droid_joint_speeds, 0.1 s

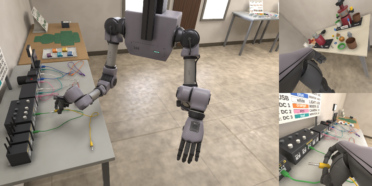R joints 8 2 93 -42 -107 132, 422 -422 125, 33 -29 -90, -69 -72 -2, 2, tips 15 34 108, 22 56 109, 5 45 62, -12 43 56, -28 41 51. L joints 19 13 118 12 -99 6, 523 321 262, 0 0 -100, -100 0 0, 96, tips 15 12 123, 26 -106 124, 5 -106 125, -16 -106 122, -40 -102 103. Torso joints 587. Base. Camera 1098 286 897, -78 -24 -57, -33 94 6

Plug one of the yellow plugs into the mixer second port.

[-0.02, 0.01, 0.01, 0.00, 0.00, 0.00, 1.00, 0.000, 0.000, 0.000, 0.000, 0.000, 0.000, 0.000, 0.000, 0.000, 0.000, 0.000, 0.000, 0.000, 0.000, 0.000, -0.01, 0.00, 0.01, 0.00, 0.00, 0.00, 0.00, 0.000, 0.000, 0.000, 0.000, 0.000, 0.000, 0.000, 0.000, 0.000, 0.000, 0.000, 0.000, 0.000, 0.000, 0.000, 0.000, 0.054, -0.101, -0.42]
